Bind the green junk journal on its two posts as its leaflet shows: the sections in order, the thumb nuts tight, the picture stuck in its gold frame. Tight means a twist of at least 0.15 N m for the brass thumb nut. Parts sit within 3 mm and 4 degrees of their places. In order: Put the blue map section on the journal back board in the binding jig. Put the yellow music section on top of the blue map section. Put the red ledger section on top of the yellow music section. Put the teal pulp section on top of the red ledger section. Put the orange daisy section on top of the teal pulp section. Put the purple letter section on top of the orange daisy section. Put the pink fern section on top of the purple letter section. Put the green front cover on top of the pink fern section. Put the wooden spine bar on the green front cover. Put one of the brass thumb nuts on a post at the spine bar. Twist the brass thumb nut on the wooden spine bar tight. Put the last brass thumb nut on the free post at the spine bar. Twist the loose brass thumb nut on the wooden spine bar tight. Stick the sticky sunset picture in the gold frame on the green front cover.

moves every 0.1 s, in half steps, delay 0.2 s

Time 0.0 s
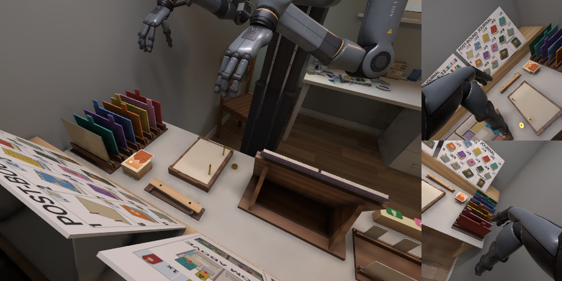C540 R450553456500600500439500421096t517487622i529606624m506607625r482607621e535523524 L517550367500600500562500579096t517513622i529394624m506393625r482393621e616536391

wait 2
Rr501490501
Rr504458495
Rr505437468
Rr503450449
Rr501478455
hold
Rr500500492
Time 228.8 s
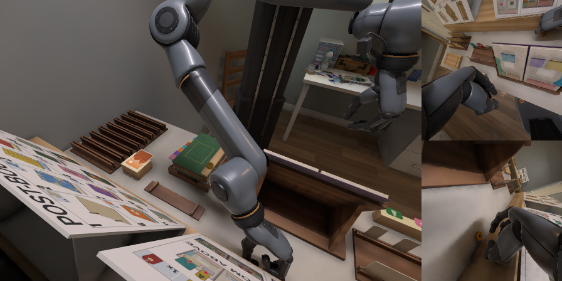C540 R535620282490589456597500477007t518529607i525561609m506544575r487540567e481523368 L594562350488590543458456580010t517467624i525440624m506439625r486439621e650533412

R498524502t500503500i500495500
R498516500t500504500i500495500
R498512500t500504500i500496500
R496510502t500504500
R495510508506500500500t500504500
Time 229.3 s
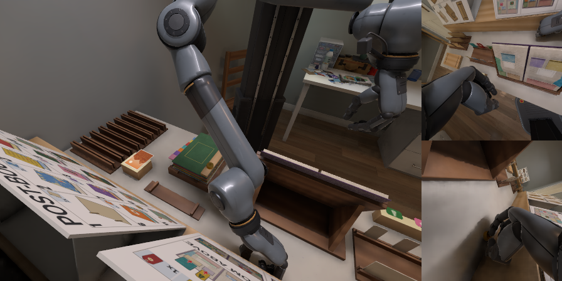C540 R535626281490589455597500477000t518534607i524552608m506544575r487540567e485523365 L594562350488590543458456580010t517467624i525440624m506439625r486439621e650533412

R495508514510502499500t500504500
R493508521512504499500t500505500 L498500498
R494510524512504497500t500505500
R494510526512504497500t501506496i500495497m500500499r500500499
R496510526512504497500t503514491i499487491m500500497r500500497
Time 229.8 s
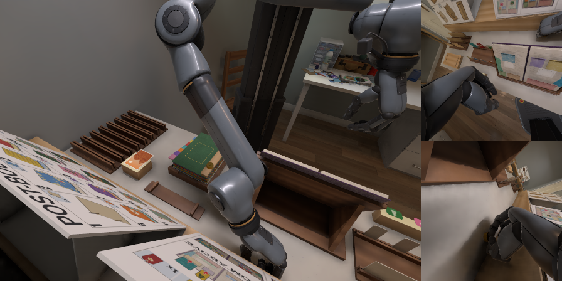C540 R535626283490591460597500476000t517538608i524550608m506544575r487540567e483522363 L594562349488590543458456580010t517467624i525440624m506439625r486439621e650533412

R498510526514504499500t505521485i499481485
R497508520514504497500t505519488m500500497r500500497
R497504518512502497500t505518489i499483487m500500497r500500497
R499500516510502497500t505513493i499489492m500500497r500500497
R499498520512504497500t505510496i499492495m500500497r500500497
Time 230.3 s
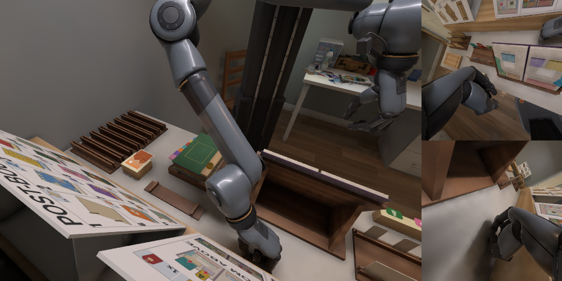C540 R534628289491595470596500472000t515542605i524548607m506544572r487540564e481520363 L594562350488590543458456580010t517467624i525440624m506439625r486439621e650533412

R499498516510504497500t505509496m500500497r500501498
R501496510506502498500t505508497i500494496
R500490504506502498500t504506498i500496497r500501500
R500476502506504498500m500500501
R500464502510510495500t504509496i499493495r500500501
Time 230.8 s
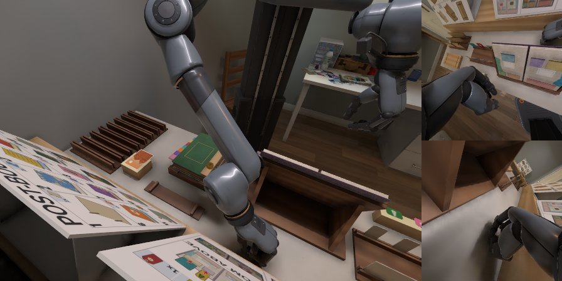C540 R534628294494598479595500469000t514543606i524548607m506544567r487541560e479518362 L594562350488590543458456580010t517467624i525440624m506439625r486439621e650533412

R502462502518516493500t504510495i499491494
R502464500523520490500t504509495i499492494
R504470500521518490500t504507496i500493495
R502480500516514493500i500494496
R502490500t504509496i499492495
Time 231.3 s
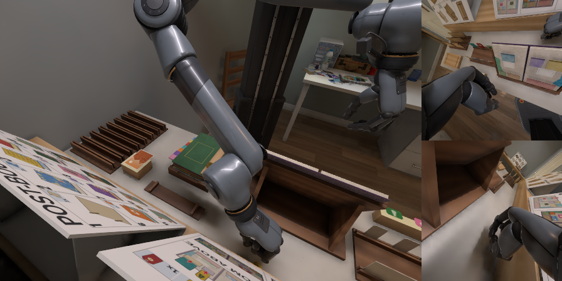C540 R534619295498600492591499459000t515543606i524549608m506544568r487541561e474516363 L594562350488590543458456580010t517467624i525440624m506439625r486439621e650533412

Rt504509495i499491494
Rt504508496i499492495
Rt504506497i500494496
hold
Rm500500501
R498500498t504508496i499493495
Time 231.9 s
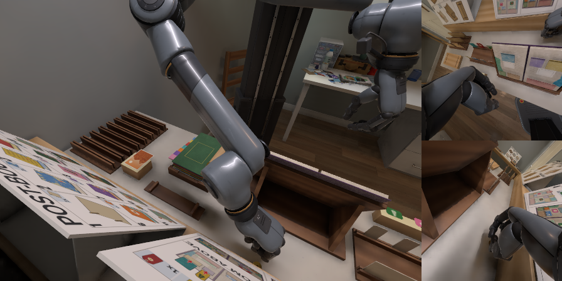C540 R535617295500600499588499453000t515543607i524549608m506544568r487541561e473515363 L594562350488590543458456580010t517467624i525440624m506439625r486439621e650533412

Ri499492495
hold
Rt504507496i499493495m500500499
Rt504506497i500494496
Rm500499500
Rt504507496i499493495m500500501
Rt504508496
Rm500501500
Rm500500499
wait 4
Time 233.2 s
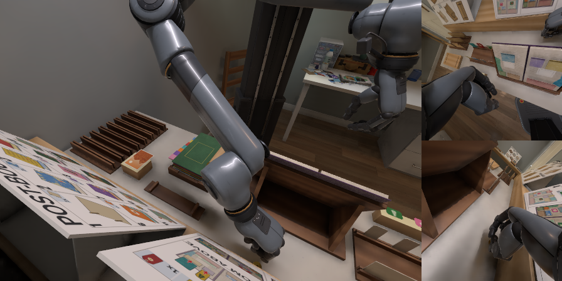C540 R534617295500600499588499453000t515543607i524549608m506544568r487541561e473514363 L594562350488590543458456580010t517467624i525440624m506439625r486439621e650533412

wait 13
Rt504504498i500497497m500500501r500500501
Rt503493500i501509500m500500504r500499503
Rt501483502i502519501m500500506r500499505
Rt502483500i502520501m500500505r500500505
Rt500486501m500500503r500500503
hold
hold
hold
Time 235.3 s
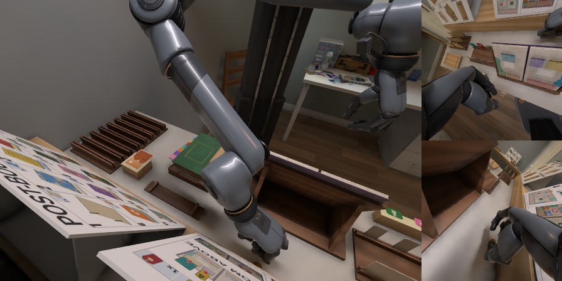C540 R534617295500600499588499453015t517526607i526569609m506544574r487540566e473514363 L594562350488590543458456580010t517467624i525440624m506439625r486439621e650533412

hold
R500502496496498502500
R499506490490496503500
R501510482482494505500
R500510478476494508500
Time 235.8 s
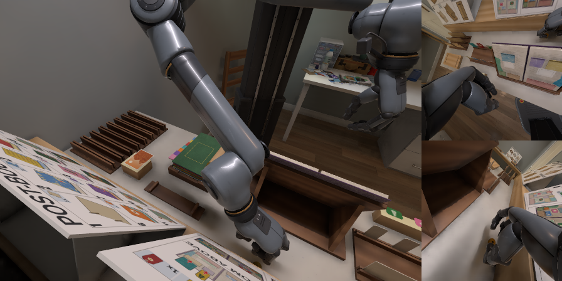C540 R534617294499600497589499454018t517522608i526571609m506544575r487540567e473515363 L594562350488590543458456580010t517467624i525440624m506439625r486439621e650533412

R500512476474492508500
R498512476474492508500
R501510480480494505500
R499508486486496505500
R497504490492498503500
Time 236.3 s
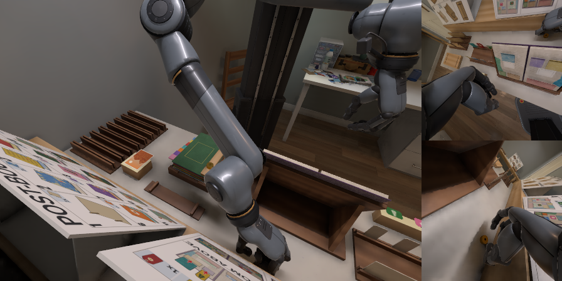C540 R534620288494597478592496460019t517522608i526571609m506544575r487540567e476519365 L594562350488590543458456580010t517467624i525440624m506439625r486439621e650533412

hold
R500500500498500500500
hold
hold
R502506500
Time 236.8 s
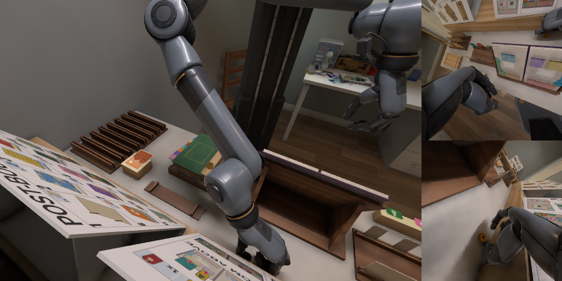C540 R534621285493596471593496462019t517522608i526571609m506544575r487540567e478520366 L594562349488590543458456580010t517467624i525440624m506439625r486439621e650533412

R504514498
R504522498
R502528498
R502530502
R502524500
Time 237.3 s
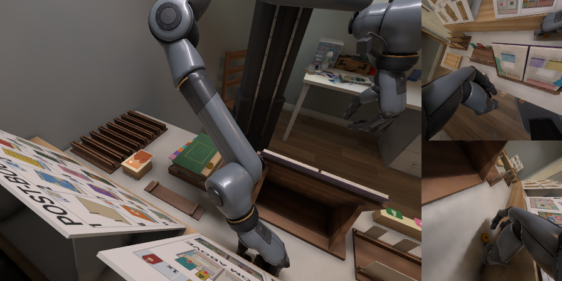C540 R534625285493596471592496462019t517522608i526571609m506544575r487540567e480521365 L594562350488590543458456580010t517467624i525440624m506439625r486439621e650533412

R500518500
R500510498
hold
Rt501499500i500500501
hold
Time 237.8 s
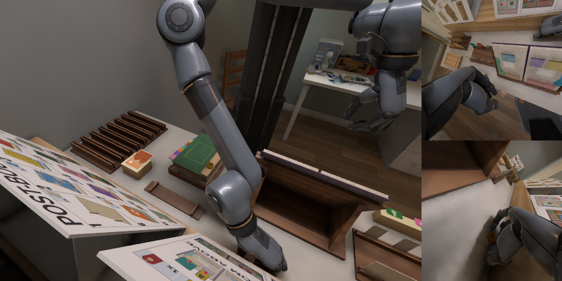C540 R535629285493595471592495462018t517522608i526571608m506544575r487540567e485521361 L594562350488590543458456580010t517467624i525440624m506439625r486439621e650533412

hold
Rt501505500i500496501
Rt500505500
Ri500496500
Rt500502500i500496500
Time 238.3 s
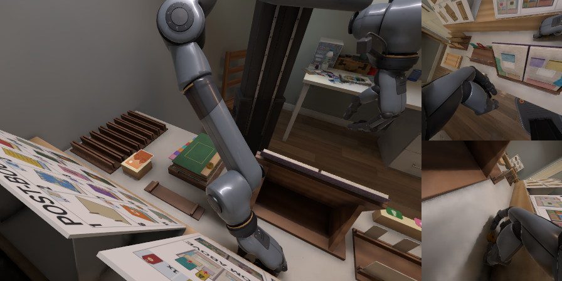C540 R535629285493595471592495462016t517524607i526569608m506544575r487540567e485520360 L594562350488590543458456580010t517467624i525440624m506439625r486439621e650533412

R494504502i500496500
R494504502t500502500i500496501
Rt500502500i500496501
Rt500503501i500501501
R496504504502500500500t500500499i500499500
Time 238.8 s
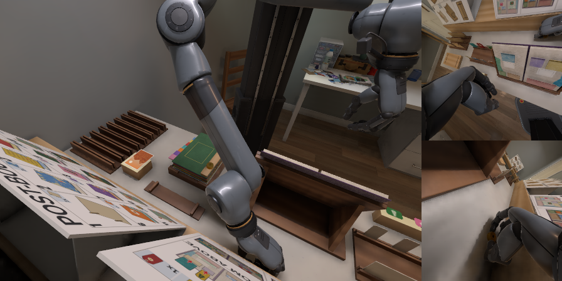C540 R535629285493595471592495462009t517528607i525563608m506544575r487540567e485520360 L594562350488590543458456580010t517467624i525440624m506439625r486439621e650533412

R497506508506502500500t501502499i500498499m500500498r500500498
R497506514512504497500t501504498i500494498m500500497r500500497
R497504520516504497500i500495498m500500497r500500497
R496502522520506495500t501505499i500495499m500500497r500500497
R496502522522506494500m500500497r500500497e496480478
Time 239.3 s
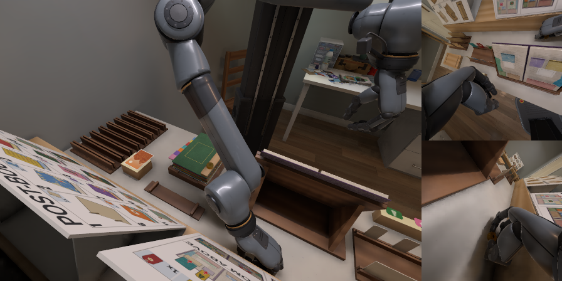C540 R535629287494597476592496460007t517529607i525562608m506544572r487540564e484519359 L594562350488590543458456580010t517467624i525440624m506439625r486439621e650533412

R497502520520506495500m500500497r500500497e498494496
R500504524520506495500t501504499m500500497r500500497
R497502520518504495500m500500497r500500497
R497502516516504497500t501505499i500494498m500500497
R499502510510502497500m500500497r500501498
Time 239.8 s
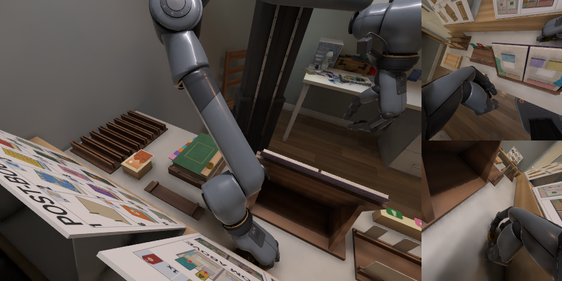C540 R534630292499600494589498454007t517530607i525562608m506544568r487540560e483515355 L594562350488590543458456580010t517467624i525440624m506439625r486439621e650533412

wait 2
Rm500501499r500501499
hold
R500502502t501502499i500497499
Rt500500499i500499500m500499501r500499501
Rt500499500i500501500
Rt500498500i500502500
Rt500497500i500503500
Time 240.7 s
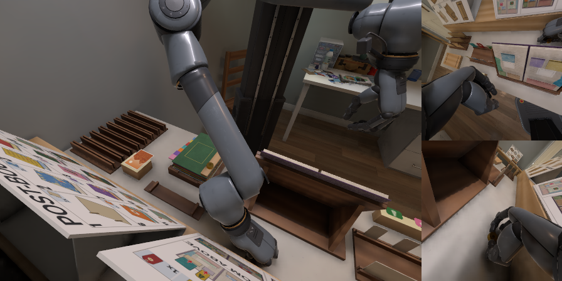C540 R534630294501600500588499453008t517529607i525562609m506544564r487541557e483516356 L594562350488590543458456580010t517467624i525440624m506439625r486439621e650533412

Rt500497500i500503500
Rt501493501i501509501m500500504r500500503
R500500500t501493502i501509501m500500506r500499506
Rt501494501i501509501m500500506
Rt500496501m500500506r500500505
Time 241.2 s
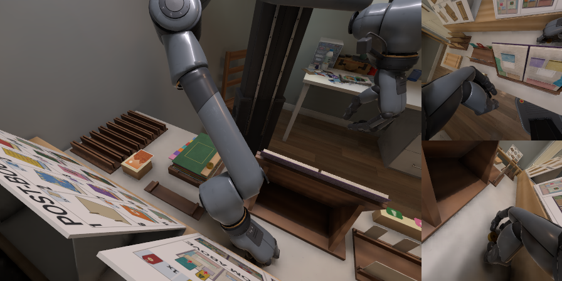C540 R534630295501600500588499453016t517523607i526568608m506543567r487541559e483516356 L594562350488590543458456580010t517467624i525440624m506439625r486439621e650533412

Rt500498500m500500505r500500504
Rt500503500i500497500m500500502r500500502
Rt500506499i499494499m500500498r500500498
R498498500t500507499i499492498
Rm500500497r500500497
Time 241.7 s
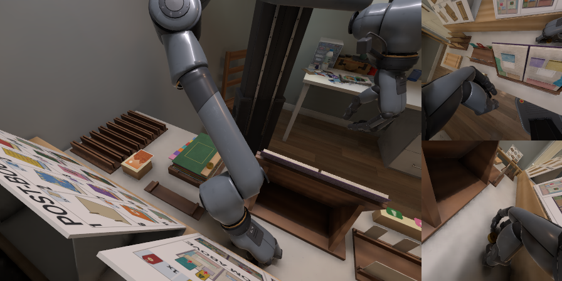C540 R534630295501600500588499453021t518521607i526572609m506543574r487540566e483515356 L594562350488590543458456580010t517467624i525440624m506439625r486439621e650533412

Rt500497501i500503501m500500502r500500503
hold
hold
Rt500494500i501506501
R500502500t500494500i501506500
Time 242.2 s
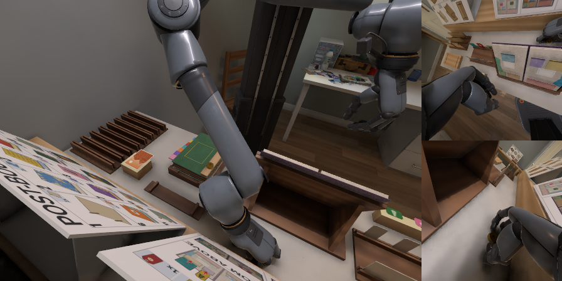C540 R534630295501600500588499453018t518523608i526570609m506543574r487540566e482515356 L594562350488590543458456580010t517467624i525440624m506439625r486439621e650533412

hold
R500500500i500502500
R500496500
R500492500
R500486500
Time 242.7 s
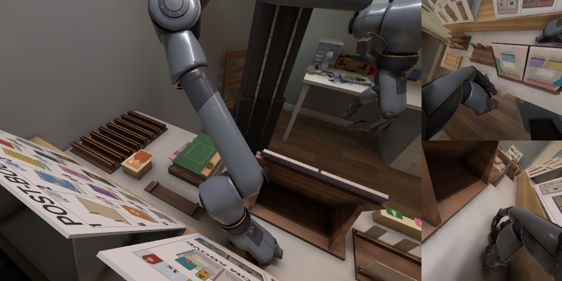C540 R534630295501600500588499453027t517517607i527576609m506543574r487540567e483515356 L594562350488590543458456580010t517467624i525440624m506439625r486439621e650533412

R500480500
R498476498
R500476500
R502484500e487482489
R502494502e495490492
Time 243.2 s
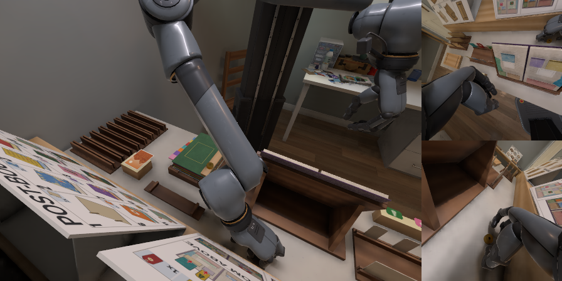C540 R534625294501600500588499453027t517516608i527576609m506543574r487540567e479512355 L594562350488590543458456580010t517467624i525440624m506439625r486439621e650533412

hold
hold
R500504500t500503500i500497500
R500508498t500505500i500495500
R498514496
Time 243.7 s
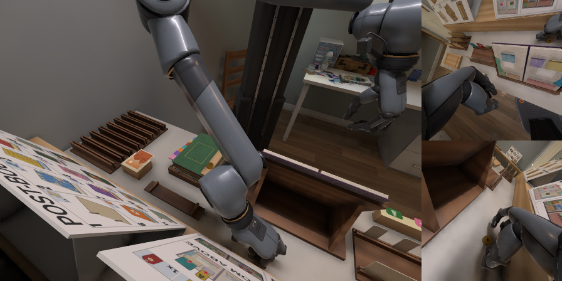C540 R534623294501600500588499453027t517516608i527576609m506543574r487540567e477510353 L594562349488590543458456580010t517467624i525440624m506439625r486439621e650534412

R498518494t500501500i500499500r500500499
R500522498t500503499i500497499m500500498r500500498
R500522500t500501500i500499500m500500501r500501500
R500518502t500500499i500498500m500500501r500500501
R498512500t500500501i500500501
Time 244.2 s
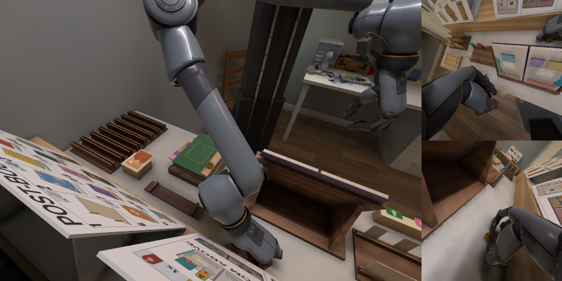C540 R534628294501600500588499453019t518522607i526571608m506543573r487540566e481513354 L594562349488590543458456580010t517467624i525440624m506439625r486439621e650533412

R498506500
Rt500500501
hold
Rt499499500
Rt500502500i500498500
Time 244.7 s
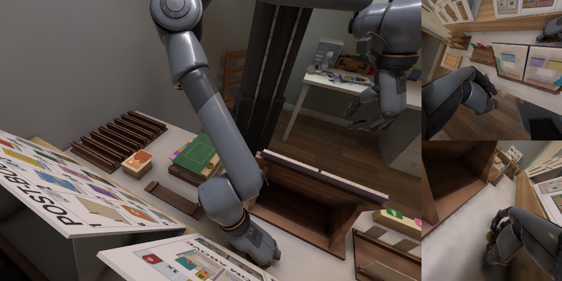C540 R534630294501600500588499453018t518522607i526570609m506543575r487540567e483516355 L594562350488590543458456580010t517467624i525440624m506439625r486439621e650533412

Rt500505500i500495500
hold
Ri500496501
Ri500496501
Rt500502501i500496501
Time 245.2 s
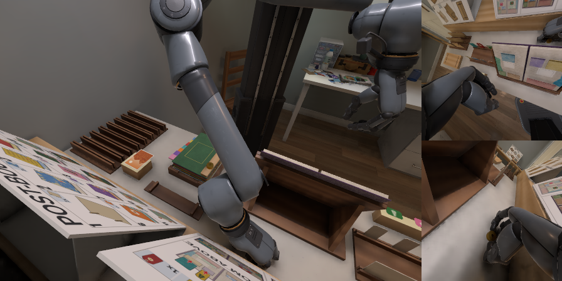C540 R533630294501600500588499453013t518526607i526566608m506543575r487540567e483516355 L594562350488590543458456580010t517467624i525440624m506439625r486439621e650533412

Rt500502500i500495500
Rt500503500i500495500
Rt499500500i500499500
R498504502t500502499i500498498m500500499r500500498
R498502502t501504499i500496498m500500497r500500497
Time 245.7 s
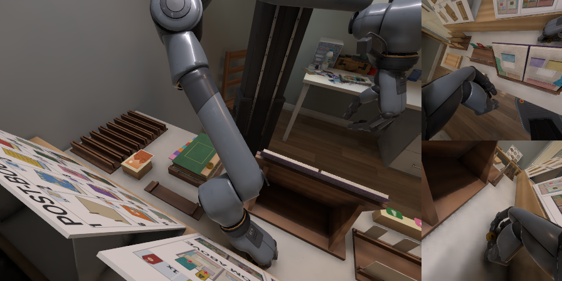C540 R534630294501600500588499453008t518528607i525561609m506543575r487540567e483516355 L594562350488590543458456580010t517467624i525440624m506439625r486439621e650533412

R498492500t501505499i500495498r500500497
R500482500t501505499i500494498m500500497r500500497
R500472500m500500497r500500497
R500466500t501506498i500494497m500500497r500500497e475464482
R500460500e473460480
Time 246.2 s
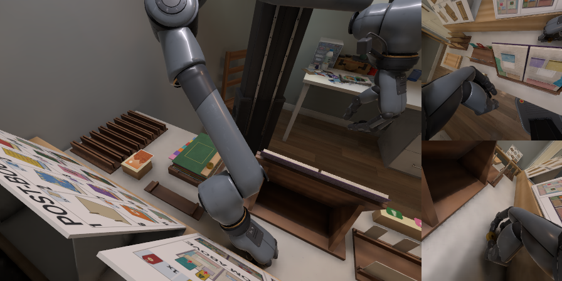C540 R533627294501600500588499453007t517529607i525561609m506544571r487540563e481514355 L594562349488590543458456580010t517467624i525440624m506439625r486439621e650534412

R500460500m500500497r500500497
R500476502
hold
Rm500500497r500501498
hold
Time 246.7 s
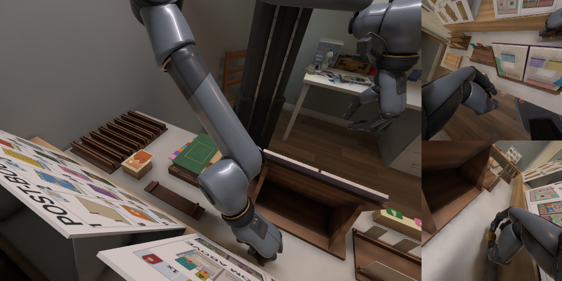C540 R533619294500600500588499453007t517529607i525561609m506544567r487540559e475506352 L594562350488590543458456580010t517467624i525440624m506439625r486439621e650534412

R500498502
R491492509m500501499r500501499
R479484517500498500500
R462472529500494500500
R447458542500492500500
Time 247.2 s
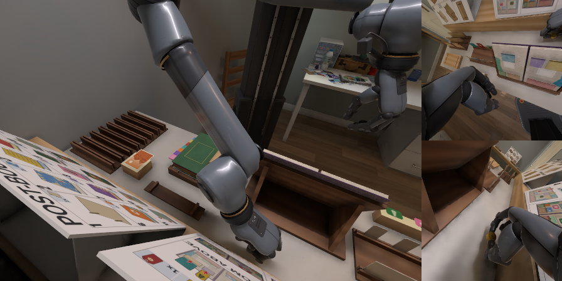C540 R532618295500600500589499453007t517529607i525561609m506544564r487542557e473505352 L594562349488590543458456580010t517467624i525440624m506439625r486439621e650534412

R434450555500490500500
R428448565502488500500
R437454577502488500500
R456462585500486500500
R477478598502486500500e463454539
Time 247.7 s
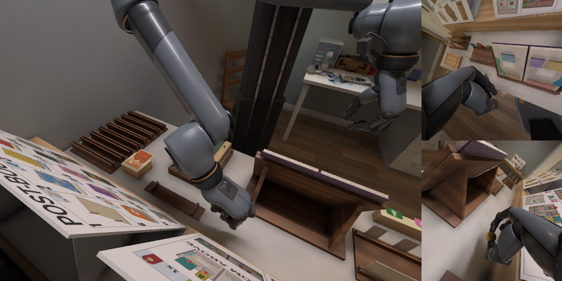C540 R517608306500600499592500460007t517529607i525561609m506545564r487542556e457492360 L594562350488590543458456580010t517467624i525440624m506439625r486439621e650534412

R495490607502488500500e471470540
R510498614502488500500e471500566
R520504621502488500500e474520586
R522508621500488500500e482524587
R520508617498488498500e488520583
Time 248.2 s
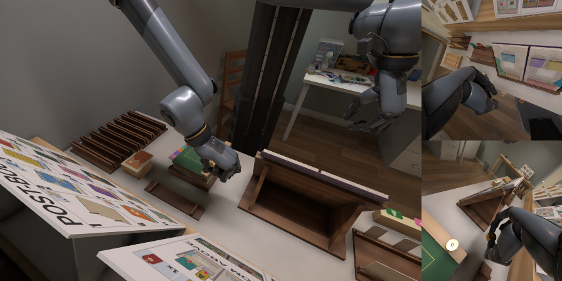C540 R512602336500600500596500473007t517529607i525561609m506545564r487542556e447484374 L594562349488589543458456579010t517467624i525440624m506439625r486439621e650534411

R520508615500488498500e492518581
R520510609500488500500e495516575
R516514589500490500500e500516560
R513516565500492500500e505516544
R505516542e506512526
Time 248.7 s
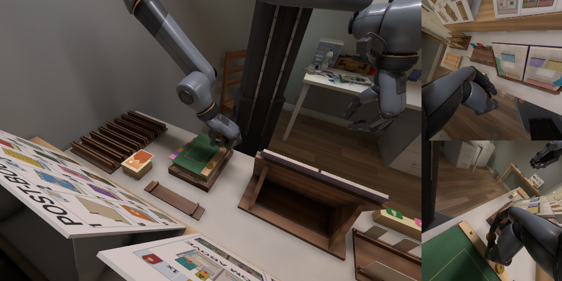C540 R518605367500600500599500483007t517529607i525561609m506545564r487542556e443489397 L594562350488590543458456580010t517467624i525440624m506439625r486439621e650534412

R502516522
R501510508
hold
hold
R502504498
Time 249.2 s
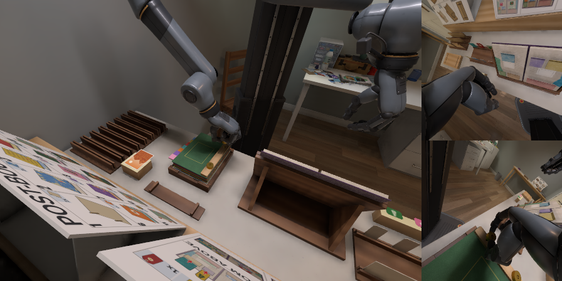C540 R519608375500600500599500486007t517529607i525561609m506545564r487542556e444492404 L594562350488590543458456580010t517467624i525440624m506439625r486439621e650533412

R504508498
R506510496
R504510494
R502506496
hold
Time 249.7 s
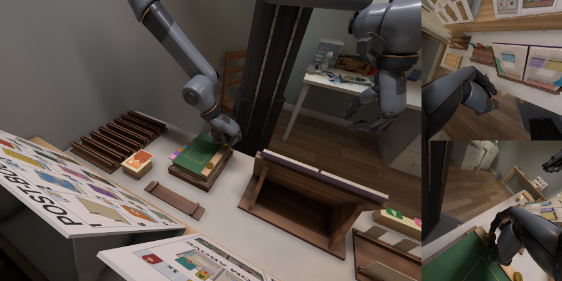C540 R519610374500600500599500486007t517529607i525561609m506545564r487542556e445494403 L594562350488590543458456580010t517467624i525440624m506439625r486439621e650533412

hold
R500502502
R500504502
R500506502
R500508500
R500508500
